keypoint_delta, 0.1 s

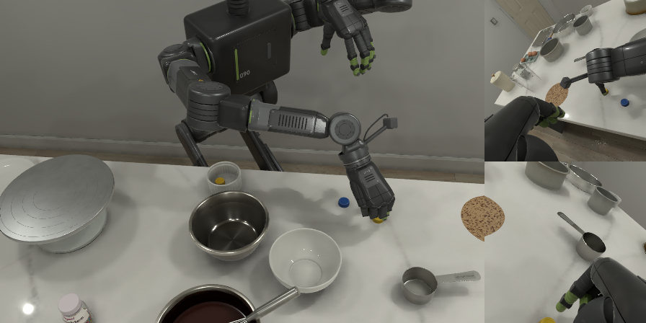R 227 845 701, 16 99 2, 32 -3 -95, 27, tips 18 5 125, 17 53 126, 5 40 64, -10 38 59, -22 38 54. L 168 602 971, 0 100 0, -56 0 83, 96, tips 15 12 123, 21 -106 124, 4 -106 125, -13 -107 122, -28 -104 102. Camera 884, -7 68 73, 99 11 0

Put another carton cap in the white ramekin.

R498505499498500504500500496t500500500i499503501m500500501r500500500l500500500 L500500500
